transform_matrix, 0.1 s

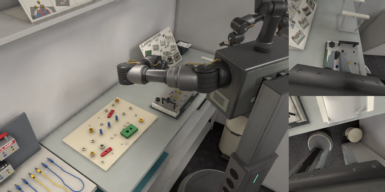R 428 -252 201, 0 0 -100, 50 -87 0, 44. L 537 107 150, 26 -64 -72, -93 -37 -1, 15. Base. Camera -552 832 1043, 70 -33 -63, -43 -90 0
right matrix: 0.867 0.499 -0.001 0.428 0.499 -0.867 -0.001 -0.252 -0.002 0.000 -1.000 0.201; gripper: 0.044
left matrix: 0.261 -0.930 0.258 0.537 -0.674 -0.367 -0.641 0.107 0.691 -0.006 -0.722 0.150; gripper: 0.015
base: 0.000 0.000 0.000

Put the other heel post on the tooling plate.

right matrix: 0.867 0.499 -0.001 0.427 0.499 -0.867 -0.002 -0.252 -0.002 0.001 -1.000 0.200
left matrix: 0.268 -0.873 0.407 0.524 -0.480 -0.487 -0.730 0.065 0.835 0.001 -0.550 0.146; gripper: 0.000
